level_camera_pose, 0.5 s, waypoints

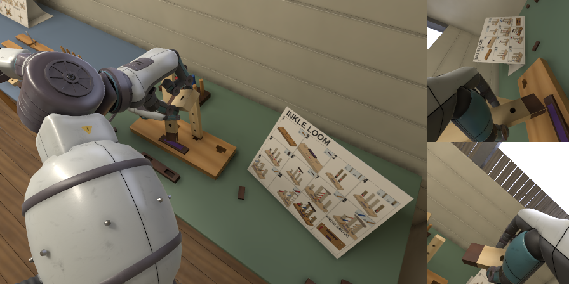R -81 360 382, 33 91 27, 50 -41 76, 22, tips 23 29 153, 23 87 154, 9 56 79. L -181 659 599, 29 81 51, -94 16 29, 23, tips 22 -28 153, 23 -86 155, 9 -56 78. Base. Camera 1637, -2 81 59, 100 3 0
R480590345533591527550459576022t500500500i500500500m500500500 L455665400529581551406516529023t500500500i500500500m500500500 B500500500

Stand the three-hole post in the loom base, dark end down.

R480590345533591527550459576007t501525494i504475493 L452672426547565560415515551008t502474494i504525493
